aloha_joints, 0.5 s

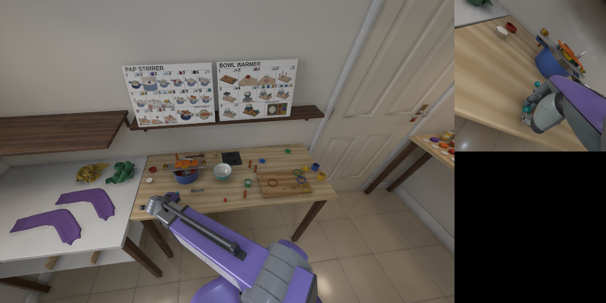R joints -29 70 72 -39 -57 75, 605 199 15, -3 -4 -100, 87 -49 0, 11, tips 15 33 122, 24 57 122, 7 60 123, -9 31 78, -18 32 70. Torso joints 708. Base. Camera 30 137 892, 66 -31 -69, -43 -90 0
[-0.498, 1.218, 0.072, -0.679, -0.993, 1.312, 0.12, 0.015, 0.033, 0.122, 0.024, 0.057, 0.122, 0.007, 0.060, 0.123, -0.009, 0.031, 0.078, -0.018, 0.032, 0.070, 0.708, 0.000, 0.000, 0.000]

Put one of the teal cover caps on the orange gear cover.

[-0.499, 1.271, 0.061, -0.660, -1.034, 1.274, 0.00, 0.016, 0.040, 0.120, 0.023, 0.055, 0.121, 0.007, 0.056, 0.122, -0.008, 0.030, 0.073, -0.017, 0.031, 0.065, 0.708, 0.000, 0.000, 0.000]
